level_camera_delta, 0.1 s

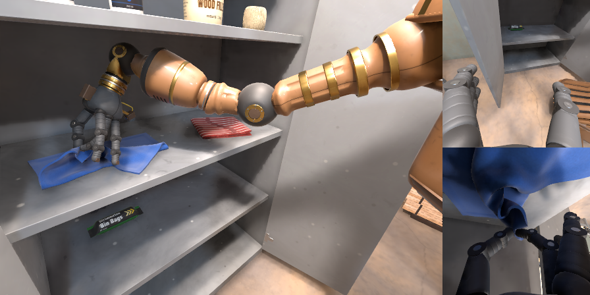R -310 241 437, -34 79 -52, 89 9 -44, 1, tips 0 -13 143, 23 86 142, 0 6 142, -23 77 145. L 20 431 -206, -38 42 83, 91 1 42, 126, tips 0 76 145, 23 -74 147, 0 -74 147, -23 -74 147. Camera 1074, 3 46 89, 100 -7 0

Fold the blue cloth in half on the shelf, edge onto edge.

R500500500500500500499t500512495i500501499m500487495r500498501 L500500500
